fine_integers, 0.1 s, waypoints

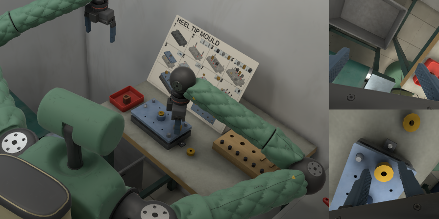R 549 -39 72, -2 -1 -100, -90 -44 2, 45. L 719 439 183, 1 0 -100, 0 -100 0, 110. Camera -594 -631 1283, 65 37 -66, 54 -84 6
54898,-3922,7218,26518,-16580,-179,4524,71928,43865,18287,31410,12,84,11000

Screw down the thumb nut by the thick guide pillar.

54945,-3989,7208,26449,-16698,-155,4124,71932,43835,18297,31418,-92,55,11000
